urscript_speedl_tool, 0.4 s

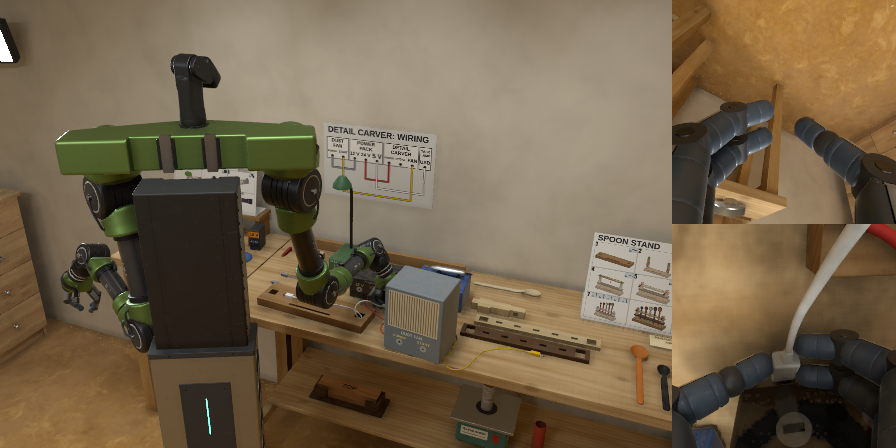R 169 1173 1838, -3 99 10, -92 -7 39, 12, tips 0 -15 129, 12 15 130, -12 15 131. L -798 1043 1650, -5 95 31, -99 0 -15, 15, tips 0 17 145, 12 -16 146, -12 -16 146. Base. Camera 2030, 0 42 91, 100 0 0

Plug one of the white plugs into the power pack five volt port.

speedl(in_tool([0.010, -0.028, 0.005, 0.00, 0.00, 0.00]), a=5) # right
rq_move(255) # right
set_thumb([0.000, 0.000, 0.000]) # right
set_index([0.000, 0.000, 0.000]) # right
set_middle([0.000, 0.000, 0.000]) # right
speedl(in_tool([0.000, 0.000, 0.000, 0.00, 0.00, 0.00]), a=5) # left
rq_move(223) # left
set_thumb([0.000, 0.000, 0.000]) # left
set_index([0.000, 0.000, 0.000]) # left
set_middle([0.000, 0.000, 0.000]) # left
set_base([0.000, 0.000, 0.000])
